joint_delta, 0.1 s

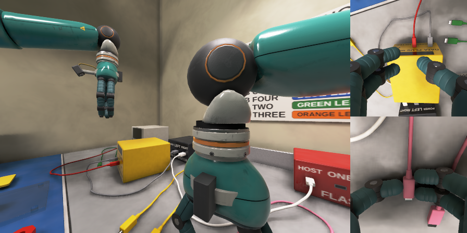R joints 110 21 -82 111 84 -84 -153, 309 91 -1, 0 0 -100, -6 -100 0, 11, tips 0 -15 129, 12 14 130, -12 14 130. L joints 137 121 -96 119 -67 102 90, 336 428 199, -5 -7 -100, 46 88 -9, 20, tips 0 19 145, 12 -18 146, -12 -18 146. Torso joints 406. Base. Head 36 0. Camera 172 53 187, 81 59 0, 59 -81 0

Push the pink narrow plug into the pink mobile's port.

R500500500500500500500495t500500500i500498500m500495500 L500500500500500500500501t500501500i500500500m500500500 E500500
